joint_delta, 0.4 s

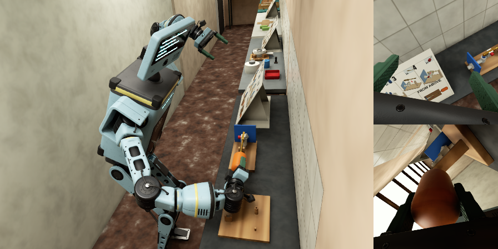R joints 77 55 -62 77 -17 72 23, 529 -233 109, -1 100 -1, -54 -1 -84, 57. L joints 52 132 21 131 -59 48 8, 386 255 459, 80 -21 -56, -49 -76 -43, 110. Torso joints 415. Base. Camera 663 -1197 887, -29 82 -50, 96 26 -13

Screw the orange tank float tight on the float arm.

R501500497499505501519527 B500500500
